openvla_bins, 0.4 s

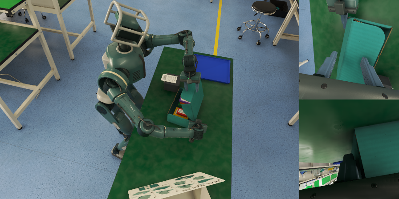R 314 148 1429, 20 -22 96, -96 -21 15, 0. L 256 -61 1312, 21 71 67, -90 -13 41, 53. Base. Camera 1215, 3 -65 -76

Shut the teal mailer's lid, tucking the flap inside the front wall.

128 128 128 128 128 128 0 107 132 147 125 132 124 124 128 128 128
